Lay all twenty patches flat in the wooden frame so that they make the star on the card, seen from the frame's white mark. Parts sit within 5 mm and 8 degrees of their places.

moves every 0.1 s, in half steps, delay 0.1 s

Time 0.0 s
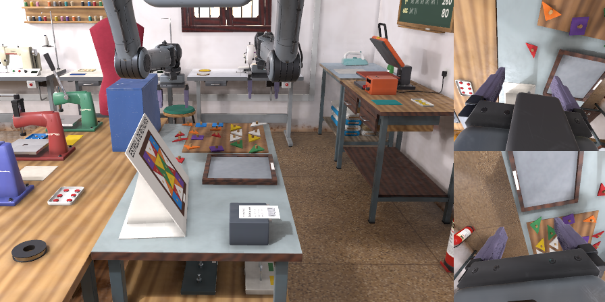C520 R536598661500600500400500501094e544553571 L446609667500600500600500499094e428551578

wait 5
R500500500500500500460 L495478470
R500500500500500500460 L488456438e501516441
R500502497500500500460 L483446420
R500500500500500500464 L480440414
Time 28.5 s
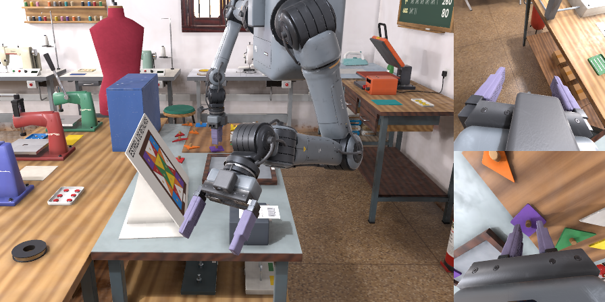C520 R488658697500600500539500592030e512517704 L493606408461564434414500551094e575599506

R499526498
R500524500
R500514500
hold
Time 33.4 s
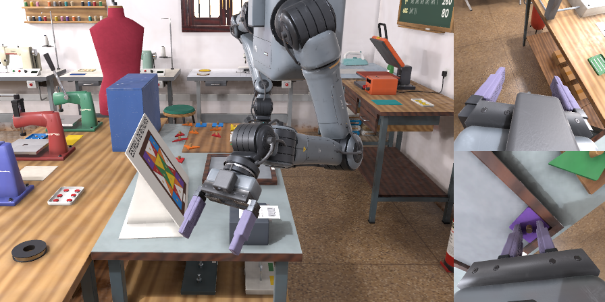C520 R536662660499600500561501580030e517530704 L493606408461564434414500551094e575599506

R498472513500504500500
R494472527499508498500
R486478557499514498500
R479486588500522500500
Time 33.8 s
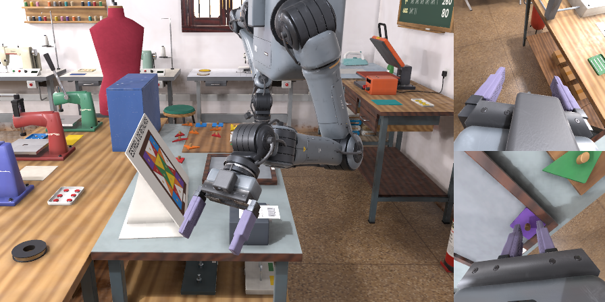C520 R535656663500600499563501578030e516523704 L493606408461564434414500551094e575599506

R476492606500526500500
R474494613500528500500e500458497
R471498616500530500500
R471500616500530500500
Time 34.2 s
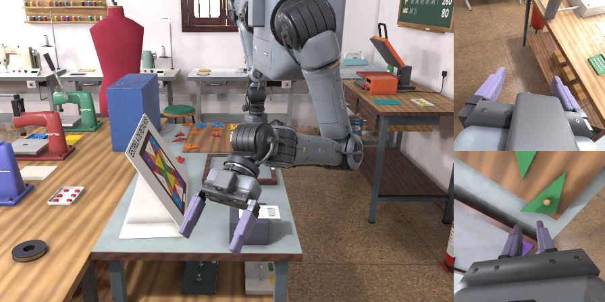C520 R530654685500600500577501564030e514512704 L493606408461564434414500551094e575599506

R473500617502530499500
R471500616500530500500
R473498617500530500500
R474500616502530499500
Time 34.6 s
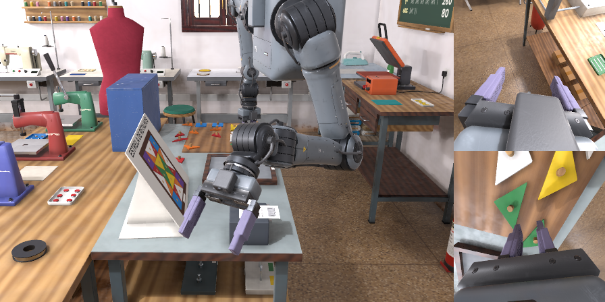C520 R524654711500600499590501544030e514509704 L493606408461564434414500551094e575599506

R473504614502530499500
R473508614500528500500
R473510612500528500500
R476512603502526499500
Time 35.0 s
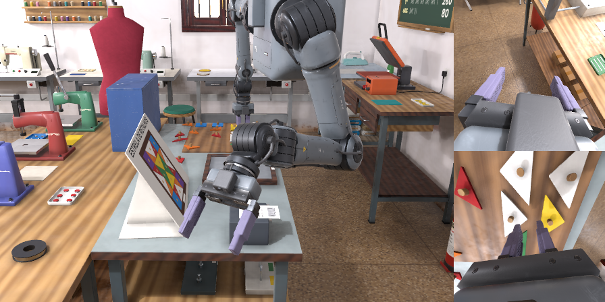C520 R518655737500600499597500523030e515516704 L493606408461564434414500551094e575599506

R481512581503520500500
R486512557501514502500
R493508535501508502500
R498504515
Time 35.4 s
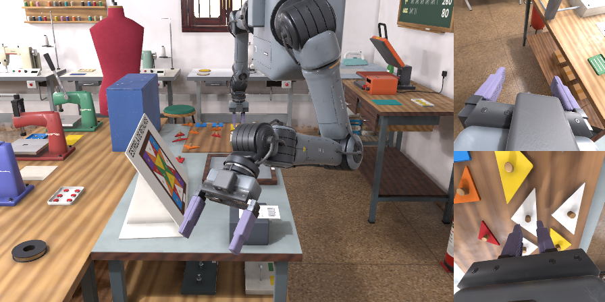C520 R514657756500600499600500506030e516529704 L493606408461564434414500551094e575599506

hold
R498500501502500499500
hold
hold
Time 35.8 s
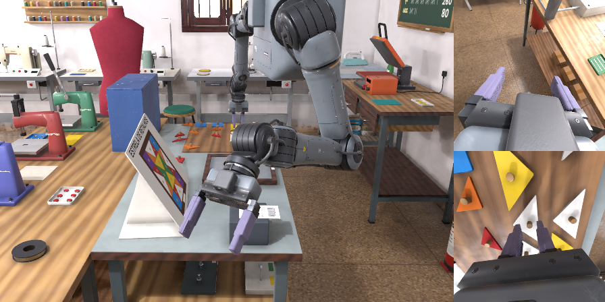C520 R513658758500600500600500505030e516531704 L493606408461564434414500551094e575599506

hold
hold
R502510499
R503520497
R502526496
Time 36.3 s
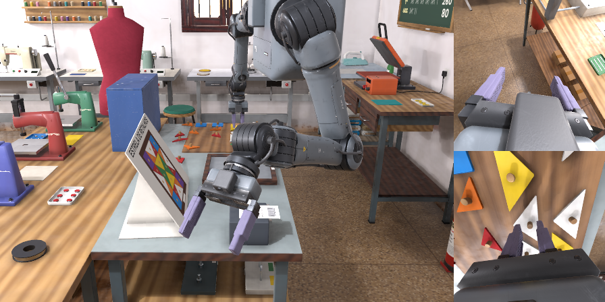C520 R513659758500600500600500505030e516531704 L493606408461564434414500551094e575599506

R500524497
R502514499
hold
hold
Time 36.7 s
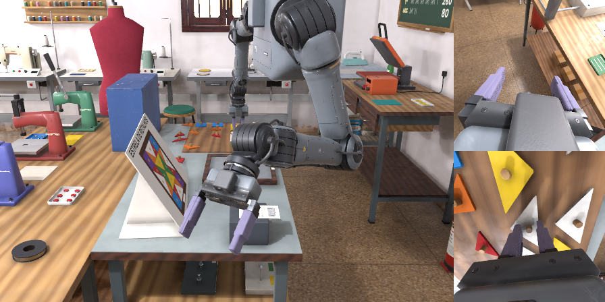C520 R514663757500600500600500505030e516536703 L493606408461564434414500551094e575599506

R498500501500500500470
hold
hold
hold
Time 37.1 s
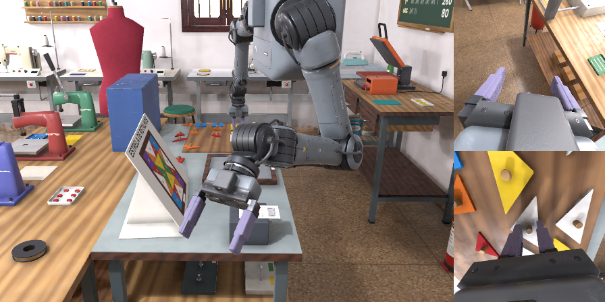C520 R514663757500600500600500505030e516536703 L493606408461564434414500551094e575599506

hold
hold
hold
hold
R500486500
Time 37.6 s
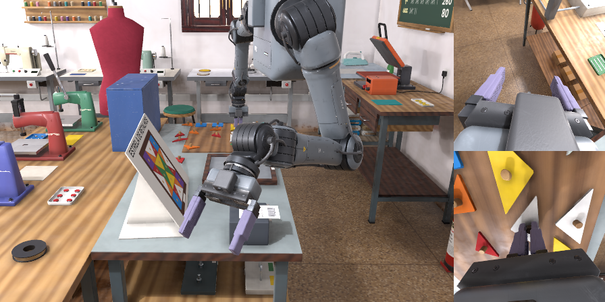C520 R514663757500600500600500505011e516536703 L493606408461564434414500551094e575599506

R502470499
R501458492500496500500
R499460474500488500500
R499470445500474500500
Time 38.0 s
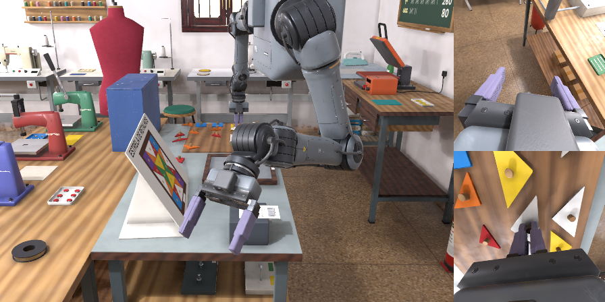C520 R514656756500600500600500507011e516529704 L493606408461564434414500551094e575599506

R500480415498460501500
R500490397500452500500
R501496390499448498500
R500498385499446498500
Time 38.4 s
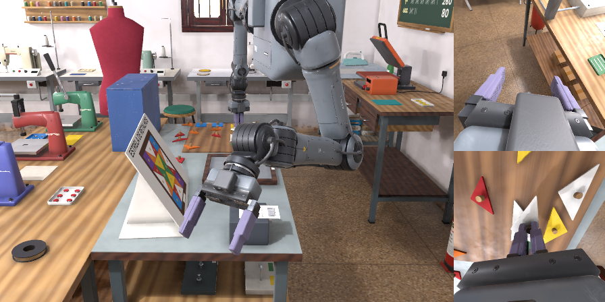C520 R513653736500600501592500538011e514514704 L493606408461564434414500551094e575599506

R499500387500446500500
R500500388499446498500e504482499
R502500387497446500500e502488499
R499502387498448501500e496498498
